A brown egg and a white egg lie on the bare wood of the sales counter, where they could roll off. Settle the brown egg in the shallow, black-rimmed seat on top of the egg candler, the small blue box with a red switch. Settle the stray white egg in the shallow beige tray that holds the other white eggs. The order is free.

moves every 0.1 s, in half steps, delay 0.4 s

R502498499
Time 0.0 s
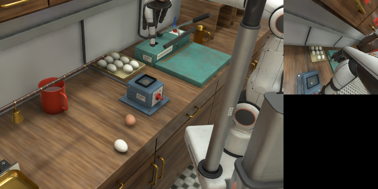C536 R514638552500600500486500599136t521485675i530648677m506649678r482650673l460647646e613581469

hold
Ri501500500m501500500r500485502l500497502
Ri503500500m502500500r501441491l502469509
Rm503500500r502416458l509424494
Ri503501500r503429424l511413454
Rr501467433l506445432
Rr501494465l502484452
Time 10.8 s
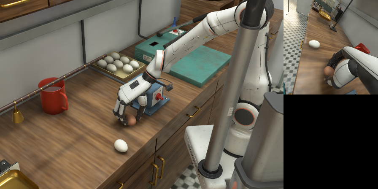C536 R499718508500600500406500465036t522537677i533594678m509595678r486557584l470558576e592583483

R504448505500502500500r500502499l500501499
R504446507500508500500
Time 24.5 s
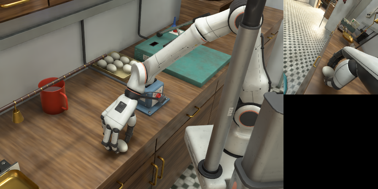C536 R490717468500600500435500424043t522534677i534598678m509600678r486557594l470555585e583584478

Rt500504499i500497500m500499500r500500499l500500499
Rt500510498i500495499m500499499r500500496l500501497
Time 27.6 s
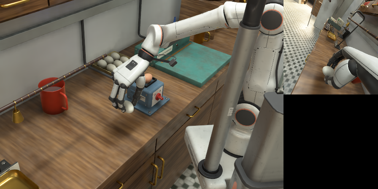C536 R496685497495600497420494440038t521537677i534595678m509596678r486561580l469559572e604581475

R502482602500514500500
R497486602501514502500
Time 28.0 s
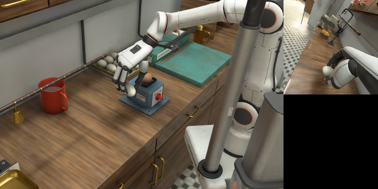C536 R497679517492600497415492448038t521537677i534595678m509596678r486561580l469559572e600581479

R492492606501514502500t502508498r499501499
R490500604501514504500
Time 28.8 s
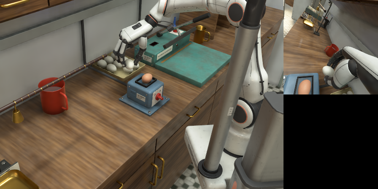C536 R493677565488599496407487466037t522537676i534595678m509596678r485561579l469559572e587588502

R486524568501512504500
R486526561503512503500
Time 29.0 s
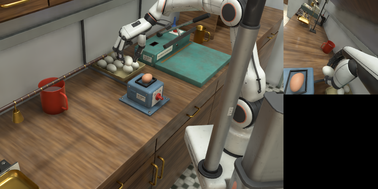C536 R492678572487599496405487470037t522537676i534595678m509596678r485561579l469559572e584592508

R488526552503510503500
R486526542501510504500
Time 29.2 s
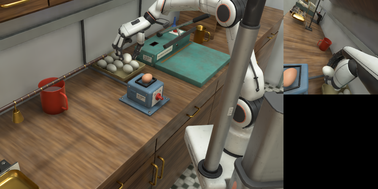C536 R490680582486599496404485475037t522537676i534595678m509596678r485561579l469559572e582595513

R491528537501510504500
R493530532
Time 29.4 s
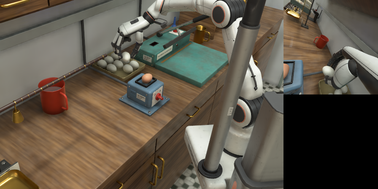C536 R489683588485599496403485479037t522537676i534595678m509596678r485561579l469559572e580598518

R493530523503504503500
R495532516
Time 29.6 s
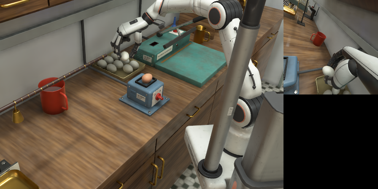C536 R487686594485599496403484482037t522537676i534595678m509596678r485561579l469559572e579601522

R497528511
R501524508
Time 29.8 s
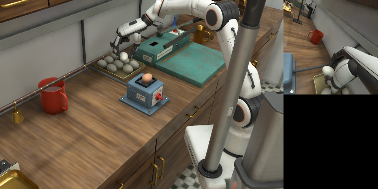C536 R486689598484599497402484485037t522537676i534595678m509596678r485561579l469559572e578604524

R502522506
R504520505
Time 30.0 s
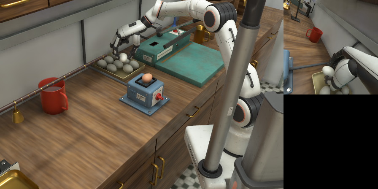C536 R485694601483599497402483486037t522537676i534595678m509596678r485561579l469559572e577606526

R501516502
R500510500
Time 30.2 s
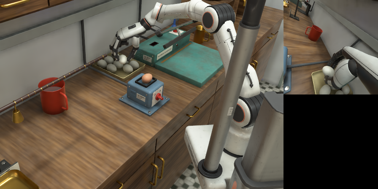C536 R485697602483599498402483486037t522537676i534595678m509596678r485561579l469559572e576607528

hold
hold
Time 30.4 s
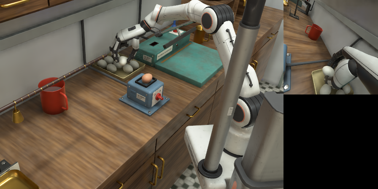C536 R485699603483599498402483486037t522537676i534595678m509596678r485561579l469559572e576608529

hold
hold
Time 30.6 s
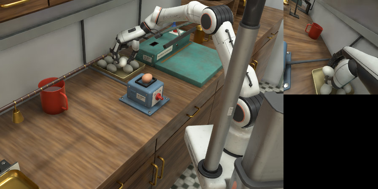C536 R485701603483598498402483486037t522537676i534595678m509596678r485561579l469559572e575609529

Rt500507499m500496499
R503496495
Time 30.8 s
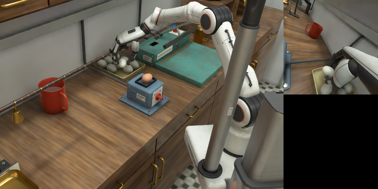C536 R485701603483598498402483486037t522537676i534595678m509596678r485561579l469559572e575609529

hold
hold
hold
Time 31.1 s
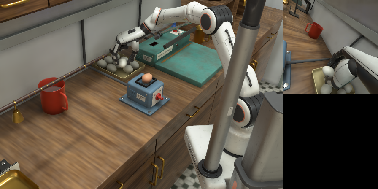C536 R485701603483598498402483486037t522537676i534595678m509596678r485561579l469559572e575609529

R504504499
R505512496
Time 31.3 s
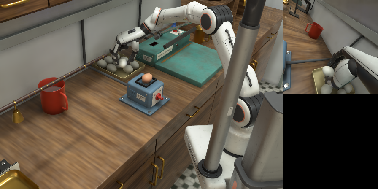C536 R485701603483598498402483486038t522536677i534595678m509595678r485561579l469559572e576609529

R505522496
R505526496
R506528498
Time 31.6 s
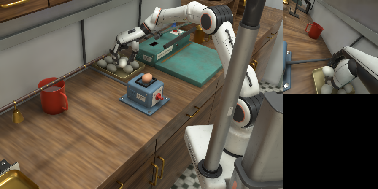C536 R485701603483598498402483486038t522536677i534595678m509595678r485561579l469559572e576609529

R506524498
R504522499
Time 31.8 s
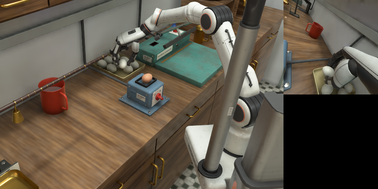C536 R485704602483599498402483486038t522536677i534595678m509595678r485561579l469559572e575609529

R502520499
R502518499
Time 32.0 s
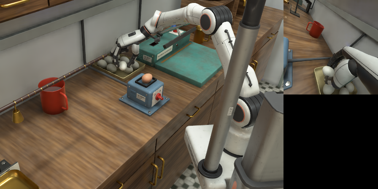C536 R486708602483599498402483486038t522536677i534595678m509595678r485561579l469559572e575610530

R502516499
R502512499
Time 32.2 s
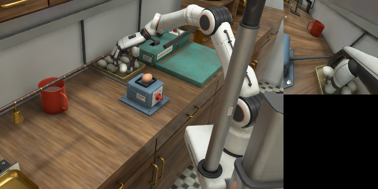C536 R486710602483598498402483486038t522536677i534595678m509595678r485561579l469559572e575611531

R502510499
R501506497
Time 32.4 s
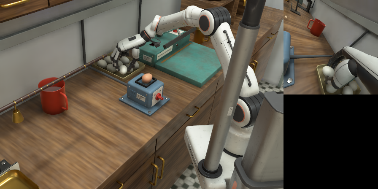C536 R486712602483599498402483486038t522536677i534595678m509595678r485561579l469559572e574612531

R501504497
hold
